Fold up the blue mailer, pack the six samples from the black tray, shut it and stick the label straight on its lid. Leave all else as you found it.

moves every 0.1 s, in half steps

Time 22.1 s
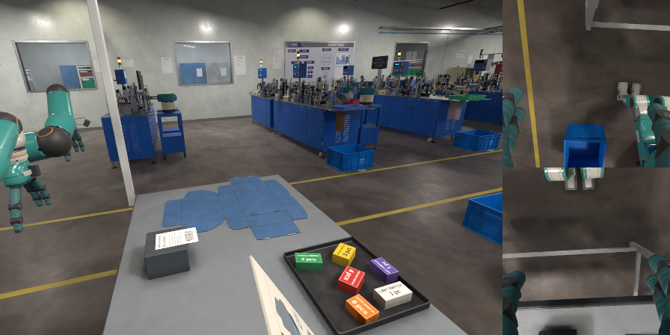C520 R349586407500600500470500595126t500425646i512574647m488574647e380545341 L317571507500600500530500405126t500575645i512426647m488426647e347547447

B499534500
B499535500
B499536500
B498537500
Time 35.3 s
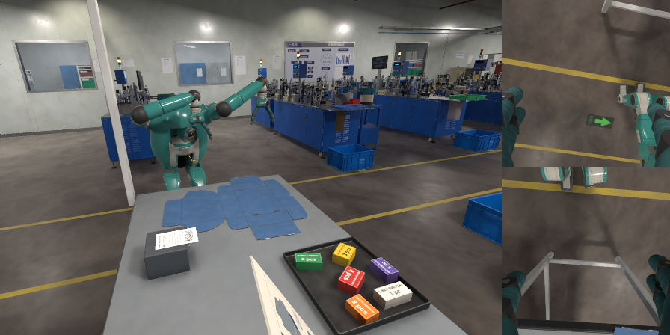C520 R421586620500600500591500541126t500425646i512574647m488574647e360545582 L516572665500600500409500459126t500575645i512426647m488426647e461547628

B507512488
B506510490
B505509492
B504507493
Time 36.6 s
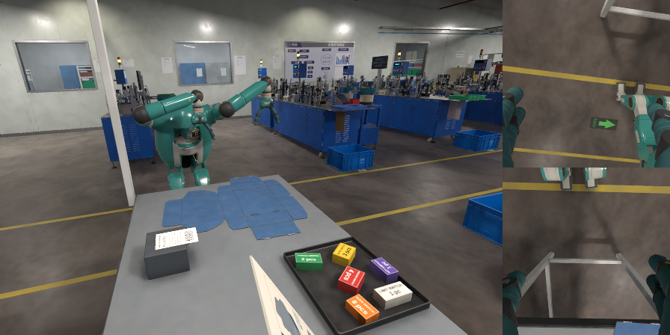C520 R425586617500600500593500537126t500425646i512574647m488574647e362545581 L522572658500600500407500463126t500575645i512426647m488426647e465547623

B500501499
B500503498
B500505497
B500506496
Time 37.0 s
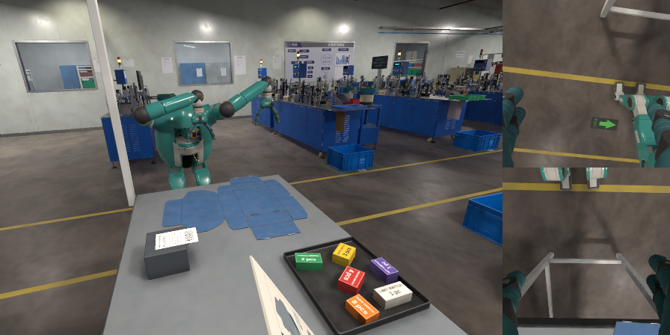C520 R426586618500600500593500537126t500425646i512574647m488574647e362545582 L523571658500600500407500463126t500575645i512426647m488426647e465547623

B500507495
B500509494
B500511494
B499513493
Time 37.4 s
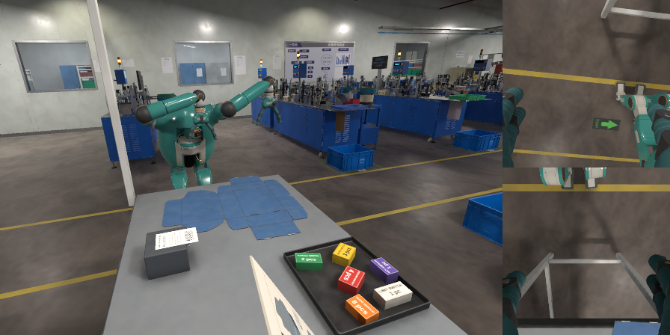C520 R428586618500600500594500535126t500425646i512574647m488574647e364545584 L526571657500600500406500465126t500575645i512426647m488426647e468547623

B499514491
B500515490
B500517489
B500518488
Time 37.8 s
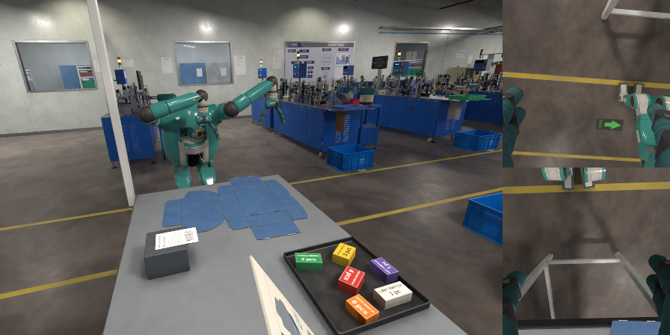C520 R432586620500600500595500532126t500425646i512574647m488574647e367545587 L531571655500600500405500468126t500575645i512426647m488426647e471547623

B500520487
B500521487
B499522486
B499524485
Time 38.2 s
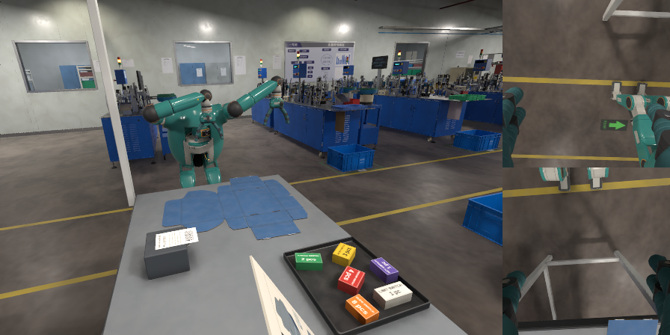C520 R437586621500600500596500528126t500425646i512574647m488574647e370545591 L537571652500600500404500472126t500575645i512426647m488426647e477547623

B500526484
B500527483
B500527482
B500529481
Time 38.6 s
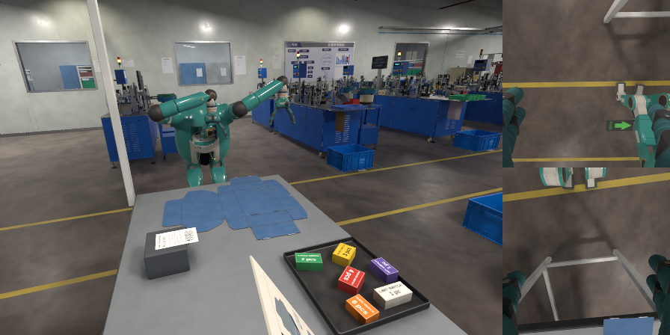C520 R444586623500600500597500523126t500425646i512574647m488574647e376545596 L546572648500600500403500477126t500575645i512426647m488426647e483547623

B500530481
B500531480
B500532479
B500533479
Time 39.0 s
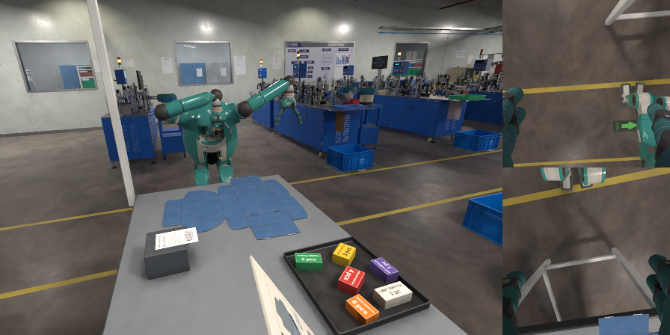C520 R451586624500600500598500518126t500425646i512574647m488574647e382545601 L554571644500600500402500482126t500575645i512426647m488426647e491547622

B499534478
B499535478
B500536477
B500537477
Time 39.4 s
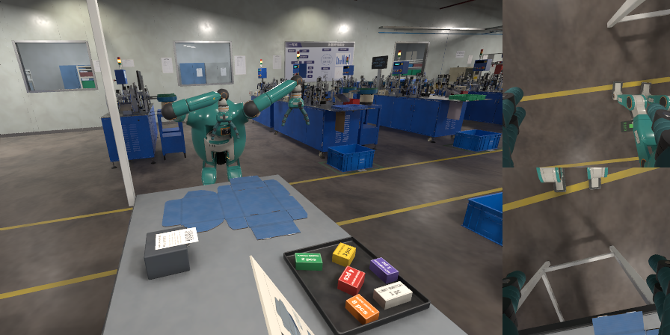C520 R461586625500600500599500510126t500425646i512574647m488574647e389545607 L565571637500600500401500490126t500575645i512426647m488426647e500547620

B500538476
B500538476
B500538475
B500539475
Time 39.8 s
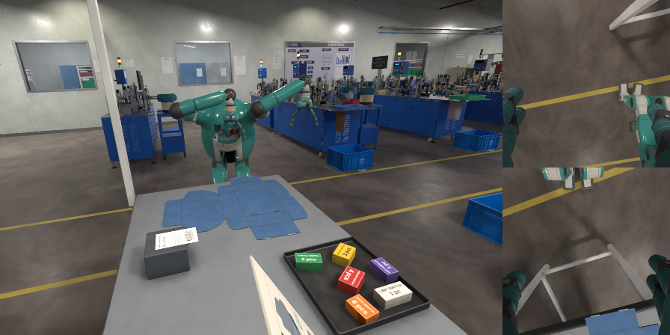C520 R471586625500600500600500503126t500425646i512574647m488574647e398545613 L575571630500600500400500497126t500575645i512426647m488426647e509547617

B500540474
B500540474
B500541474
B500541474
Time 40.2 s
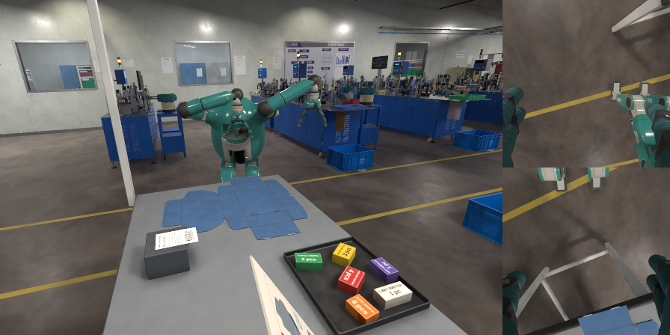C520 R481586625500600500600500495126t500425646i512574647m488574647e407545618 L586571621500600500400500505126t500575645i512426647m488426647e518547614

B500541474
B500541474
B500541474
B500541474
